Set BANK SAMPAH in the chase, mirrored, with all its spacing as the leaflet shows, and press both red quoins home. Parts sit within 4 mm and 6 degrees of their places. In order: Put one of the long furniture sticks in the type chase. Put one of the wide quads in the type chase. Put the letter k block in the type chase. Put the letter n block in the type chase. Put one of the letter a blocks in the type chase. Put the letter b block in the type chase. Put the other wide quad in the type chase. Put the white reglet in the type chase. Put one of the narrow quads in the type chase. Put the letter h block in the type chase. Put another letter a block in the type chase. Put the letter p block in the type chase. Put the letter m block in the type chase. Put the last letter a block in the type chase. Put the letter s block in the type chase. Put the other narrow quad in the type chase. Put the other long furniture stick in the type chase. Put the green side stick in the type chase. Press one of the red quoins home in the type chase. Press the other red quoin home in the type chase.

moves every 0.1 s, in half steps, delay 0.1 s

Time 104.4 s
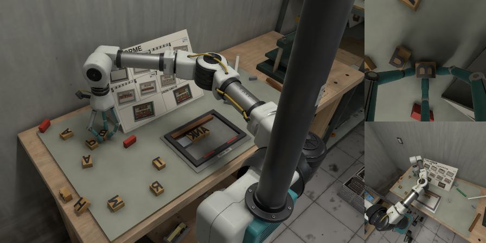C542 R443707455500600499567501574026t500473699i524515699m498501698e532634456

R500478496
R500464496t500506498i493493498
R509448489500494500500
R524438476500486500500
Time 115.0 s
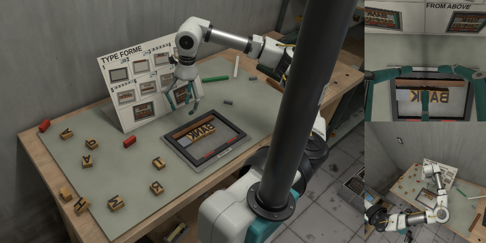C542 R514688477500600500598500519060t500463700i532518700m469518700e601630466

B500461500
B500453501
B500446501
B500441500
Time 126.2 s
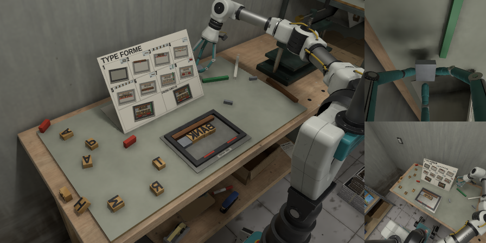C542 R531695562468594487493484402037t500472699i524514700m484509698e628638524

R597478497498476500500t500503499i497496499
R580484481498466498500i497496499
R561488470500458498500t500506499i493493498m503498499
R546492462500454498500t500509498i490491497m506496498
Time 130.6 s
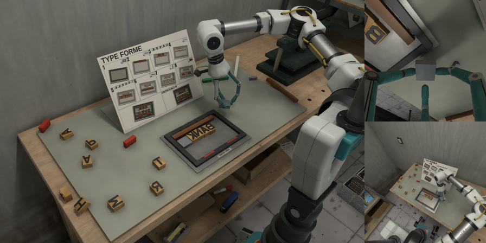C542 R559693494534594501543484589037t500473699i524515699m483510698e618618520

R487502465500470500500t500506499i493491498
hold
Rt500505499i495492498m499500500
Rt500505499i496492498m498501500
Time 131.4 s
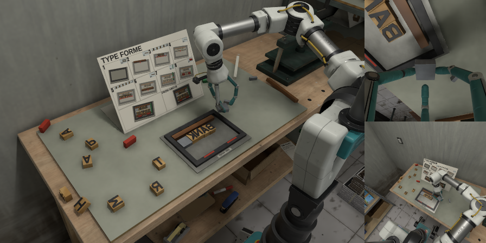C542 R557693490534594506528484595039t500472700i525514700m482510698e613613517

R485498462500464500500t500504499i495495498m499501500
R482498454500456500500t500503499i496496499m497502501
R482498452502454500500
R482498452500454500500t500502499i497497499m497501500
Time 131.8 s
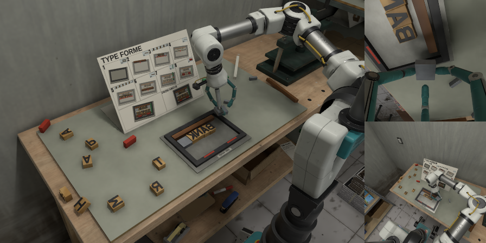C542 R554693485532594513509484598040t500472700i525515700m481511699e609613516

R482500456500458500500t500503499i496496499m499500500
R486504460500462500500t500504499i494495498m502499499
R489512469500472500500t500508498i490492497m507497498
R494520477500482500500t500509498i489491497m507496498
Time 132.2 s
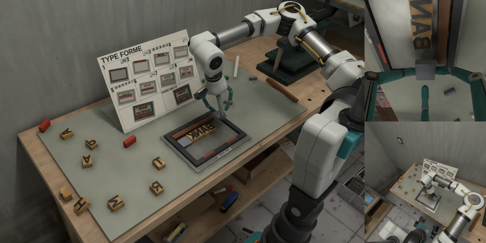C542 R551694479528594520485484598040t500472699i524515700m481511698e603612513

R495520486500490500500t500509498m505497499
Rt500508498i492490497m501499500
R498504496t500506499i495491498m498501501
Rt500504499i497492498m495503501
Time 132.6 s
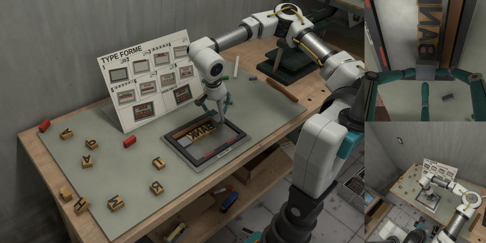C542 R550697477527594522479484596034t500473699i523515699m486508697e601614512

Rt500503500i498494499m495503501
Ri498495499m496503501
R500498498t500506499i493493498m501499500
R500502498t500508498i491492498m504498499
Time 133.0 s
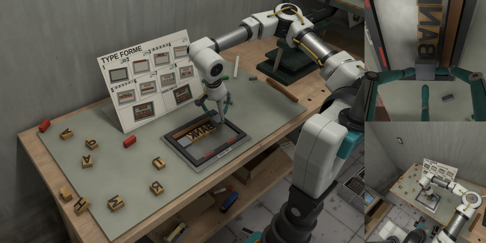C542 R550697477527594522479484596040t500472700i525514700m481511698e601614512

R502508500t500507498i492492498m503498499
R502516500t500506499i494493498
R502522502t500504499i496493498m498501501
R502526500t500503499i497494499m496502501
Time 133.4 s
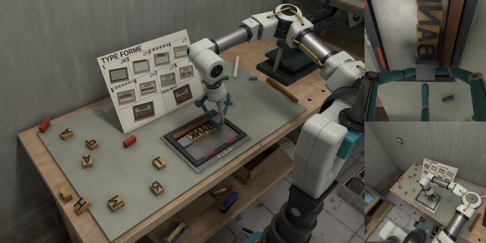C542 R550699477527594522479484596037t500473699i524515700m484509697e601614512

R500526498i497495499m496502501
R498524496
R496520496t500507499i491493497m504498499
R495512493t500509498i489491496m506496498
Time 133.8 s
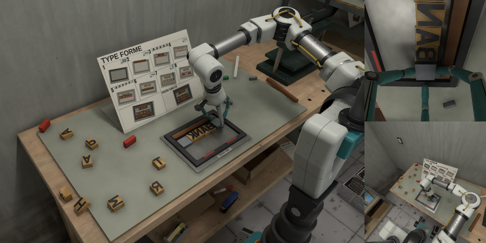C542 R550704478527594522479484596040t500472699i525514700m480511698e600617513

R495506493m506497498
R495500493i492490498m502499500
Rt500506499i495491498m498501501
R498498496t500505499i496492498m496502501
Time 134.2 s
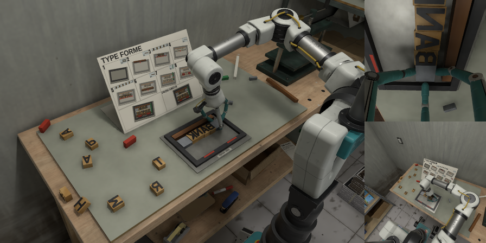C542 R550705477527594522479484596034t500473699i523515699m486508697e599618512

Rt500504500i497493499m496503501
Rt500503500i498494499m496502501
Rt500504499i497493499m499501500
Rt500502499i498496499
Rt500500499i499500500m501499500
Rt500499500i501500500
Rt500498500i502500500m499500500
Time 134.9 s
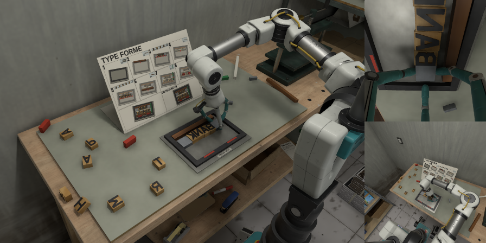C542 R550705477527594522479484596039t500472699i524516700m482510698e599618512

Rt500498501i502501500m498501500
Rt500497500i503501500m497502500
Rt500495500i506502500m491505501
Ri506502500m491505501
Ri507502500m493504501
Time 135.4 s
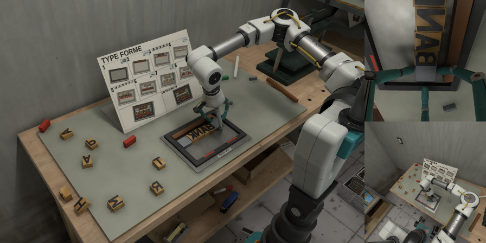C542 R550705477527594522479484596050t500467699i527517699m475514699e599618512

hold
Ri507502500
Ri507503501m499501500
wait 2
R498482500i507504501e506486501
R500464502
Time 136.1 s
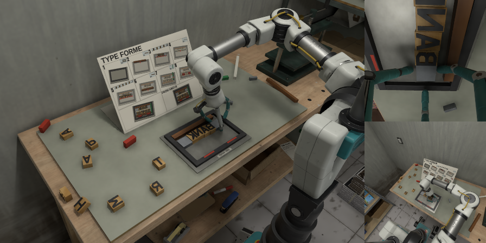C542 R550705477527594522479483596056t500466699i530517699m470517699e599618512

R506442517500508502500i506504501
R515434534498516504500t500501500i500502501m501500500
R527444559495528506500t500504499i492496499m505497499
R535464576495536508500t500508498i486492497m510494498
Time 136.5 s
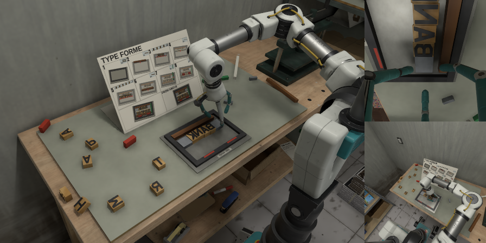C542 R550698479526594521482484597060t500466699i535520700m470517699e603614513

R540480588495542508500t500499501i499500500m499500501
R542488590495544510500t500496501i503502501m496502501
R542490592497544510500t500496501m495503501
R542490592497544510500t500499500i500500501m499501500e594506523
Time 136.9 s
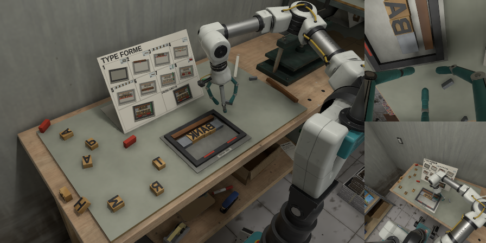C542 R556693492525596512505487599052t500467699i529517699m473515699e618614519

R542490592497544508500t500501500i499499500
R542490590497544510500
R542492590499544510500t500504499i494497498m506497499
R542492590501544510500t500501500i499500500m501500500
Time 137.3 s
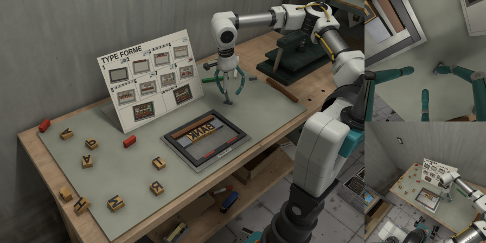C542 R563692507522597503531490595053t500467699i528516700m472516699e633615523

R540490588501544508500m499500500
R538492586501542508500
R532492585501542508500
R528494583503542508500
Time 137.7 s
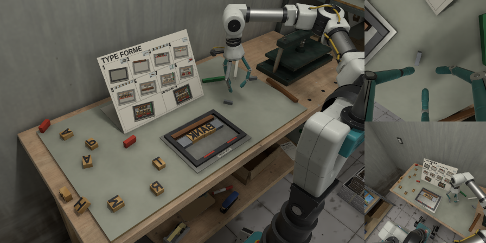C542 R570691522517599498554492584050t500468699i527516699m473516699e646617524

R525494581503544508500
R521494578503544506500
R517494578503544506500
R515496578503544506500
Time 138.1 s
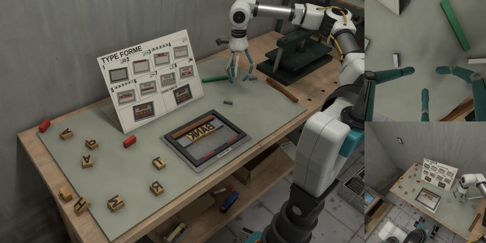C542 R574691536511599495573495568050t500468699i527516699m473516699e652618524

R515496576503542506500
R515498576505542507500
R515498576506542505500
R513498576506544505500
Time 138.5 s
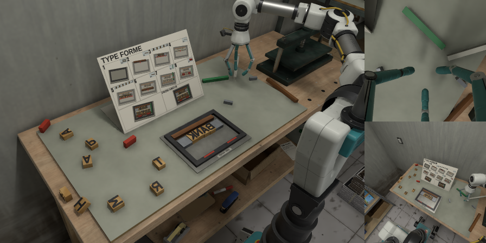C542 R576691549507600494588497547050t500468699i527516699m473516699e655619524

R513496576506544505500
R513496576506544505500
R513496574506544505500
R515498574508544503500e486498501
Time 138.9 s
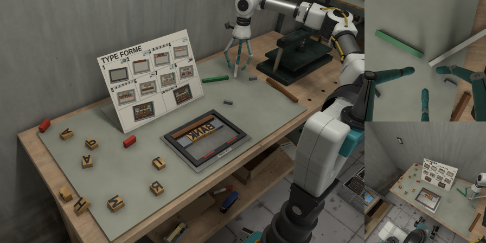C542 R578691562503600495597498524050t500468699i527516699m473516699e654620524

R517500576508542503500
R521502578506542503500
R525506575504538502500
R528510569504532500500
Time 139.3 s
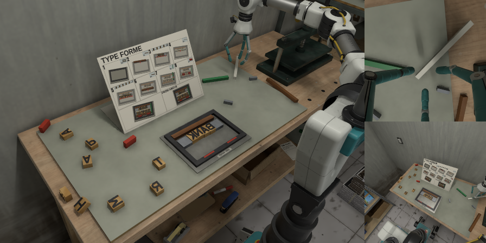C542 R580691575500600498600500499050t500468699i527516699m473516699e652620524

R525508555504522500500
R522506540502516500500
R514502523502510500500
R507500509
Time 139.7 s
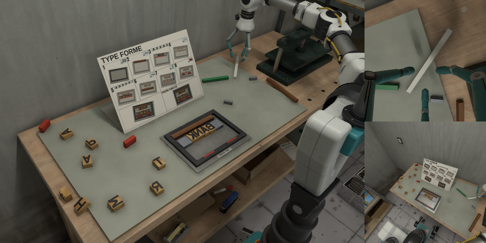C542 R585693586499600499599500483050t500468699i527516699m473516699e649622524

hold
hold
hold
hold
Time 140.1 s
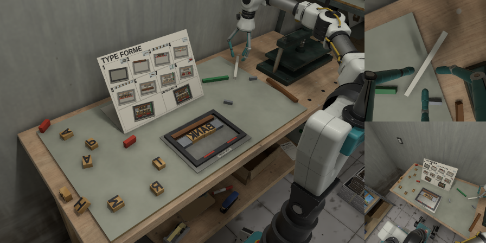C542 R585693587500600500598500481050t500468699i527516699m473516699e648622524

R500504496
R502514498
R504528500500502500500
R504538502
R504546500500504500500
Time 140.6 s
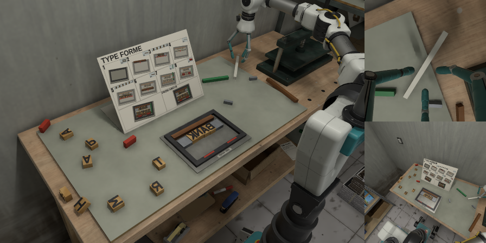C542 R586696588500600499598500480050t500468699i527516699m473516699e648623524

R504546500
R504542498
R502536496
R500526496
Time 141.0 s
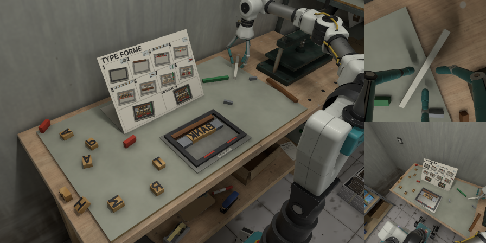C542 R586704588500600499598500479050t500468699i527516699m473516699e648626525

R500520496
hold
hold
hold
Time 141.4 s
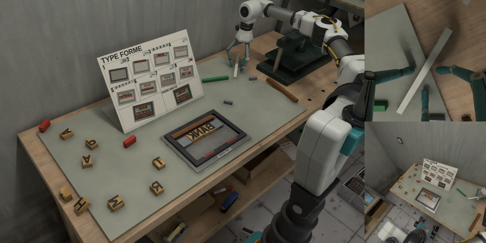C542 R586708588500600499598500479050t500468699i527516699m473516699e648628525

hold
Rt500505500i496497500m504498500
hold
Rt500505500i496497500m504498500
Rt500505500i496498500m504498500
Rt500505500i496498500
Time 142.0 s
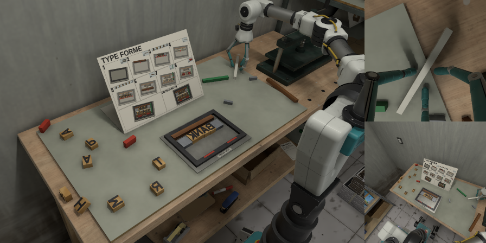C542 R586708588499600499598500479041t500474699i523513699m477514699e648628525

Rt500505500i496498500m504498500
Rt500504500i496498500m503498500
Rt500505500i496498500m503498500
Rt500505500i496498500m503498500
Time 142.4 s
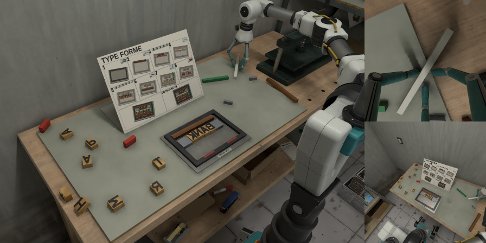C542 R586708588499600499598500479029t500480699i518510699m481511699e648628525

Rt500505500i496498500m503498500
Rt500501500i496498500m503498500
Rt500499500i500499500m503498500
Ri501500500m504498500
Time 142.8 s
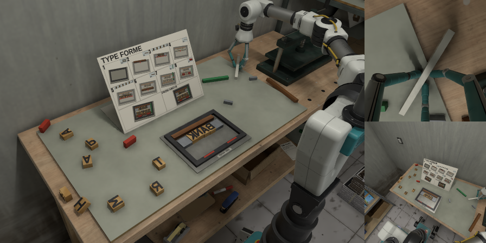C542 R586708588499600499598500479021t500484700i513509700m485509699e648628525

Rm504498500
Rm504497500
Rm504497500
Rt500503499i497498499m502498499
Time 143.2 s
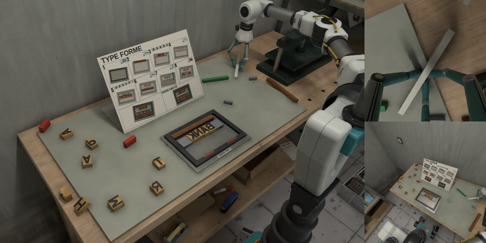C542 R586708588499600499598500479019t500482700i515509700m489507700e648628525

Rt500508497i492495497m506496497
Rt500510497i489493496m508494496
Ri492494497
Ri497495498m506493497
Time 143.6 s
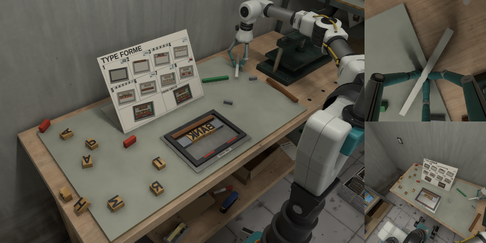C542 R586708588499600499598500479012t500484699i508507698m492507698e648628525

Ri498495499m504493498
Ri499494499m503493498
hold
Rm502492498
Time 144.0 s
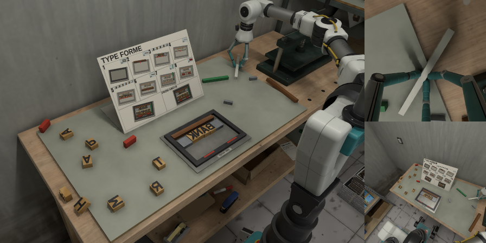C542 R586708588499600499598500479012t500484699i508506698m493507698e648628525

hold
hold
R500492496
R500490496
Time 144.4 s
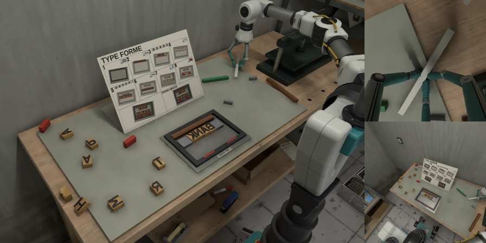C542 R586708588499600499598500479012t500484699i508506698m493506698e648628525

R500486496i495496498m506495498
R500484496
R498484496
R498482496
